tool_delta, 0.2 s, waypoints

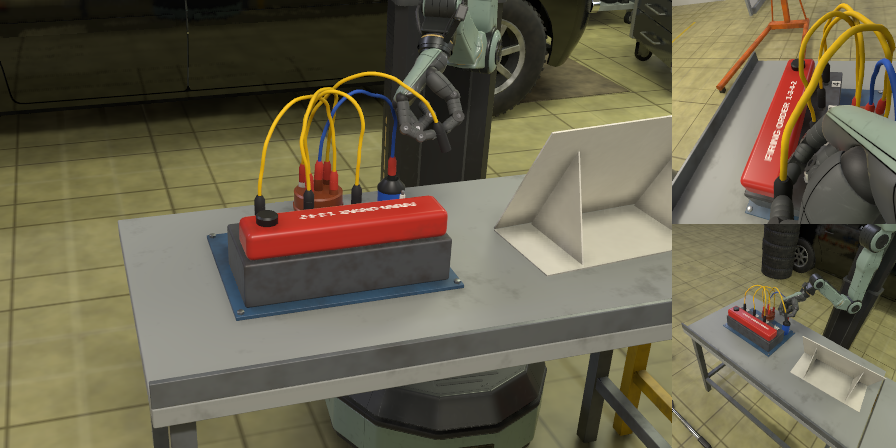R 195 607 1515, 43 72 -54, -90 33 -28, 5, tips 22 38 129, 24 70 130, 8 54 75, -13 52 68. Base. Camera 843, 1 46 89, 100 -2 0

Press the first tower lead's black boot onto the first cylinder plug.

R505530509482494500495t502513494i502488494m500500500r500500500 B500500500
